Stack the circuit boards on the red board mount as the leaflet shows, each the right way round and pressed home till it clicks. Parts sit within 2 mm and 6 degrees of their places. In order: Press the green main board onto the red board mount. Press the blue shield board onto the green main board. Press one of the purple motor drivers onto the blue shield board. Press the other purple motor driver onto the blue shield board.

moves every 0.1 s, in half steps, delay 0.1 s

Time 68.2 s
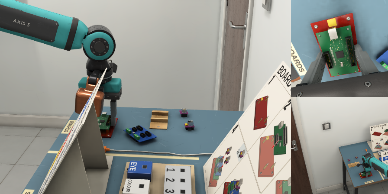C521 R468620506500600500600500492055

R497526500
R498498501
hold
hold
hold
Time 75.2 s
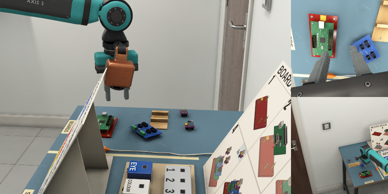C521 R480602507500600499597500524040

R507498499500494500536
R519500498500488500500
R538500490500478500500
R556502480500470500500
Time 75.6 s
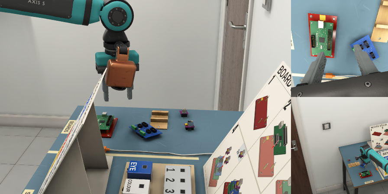C521 R481602507500600499596500528075

R571504467500464500500
R579510461500464500500
R572520462502468499500
R557528469502474499500
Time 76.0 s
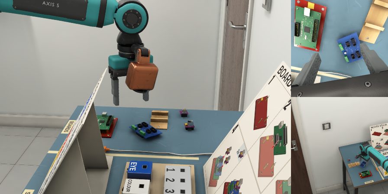C521 R493603501500600500589500545076

R536534478502482499500
R520534486
R509528495
R502518499
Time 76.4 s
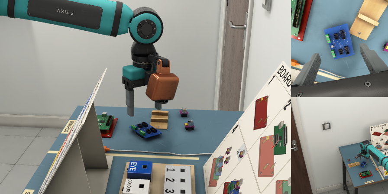C521 R499609498500600501584500554076

hold
hold
hold
hold
